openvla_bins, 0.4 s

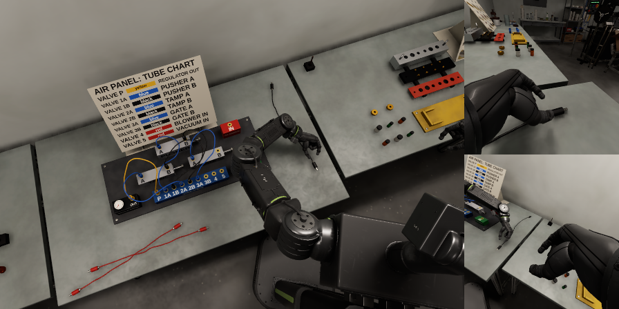R 651 -37 904, -38 48 79, -42 -85 32, 15, tips 13 20 105, 13 58 105, 6 37 62, -8 34 55, -18 33 50. L 339 0 1245, 29 85 44, -93 36 -9, 15, tips 13 -20 104, 12 -58 105, 5 -36 62, -8 -34 56, -18 -33 50. Base. Camera 1220, -1 -35 -94

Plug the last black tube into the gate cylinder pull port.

128 128 128 128 128 128 45 128 128 128 128 128 128 128 128 128 128 128 128 128 128 128 134 149 144 128 127 127 47 128 128 128 128 128 128 128 128 128 128 128 128 128 128 128 128 128 128
